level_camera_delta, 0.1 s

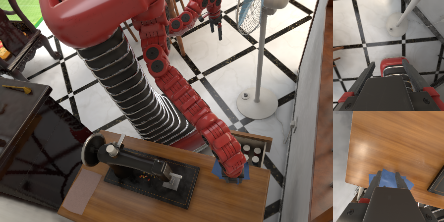R 14 1042 307, 0 100 0, -99 0 11, 40. L 43 1037 1203, 0 100 0, 42 0 -91, 80. Camera 1811, -21 81 54, 97 26 0

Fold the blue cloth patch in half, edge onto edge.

R496504500500502500504 L500500500500500500500
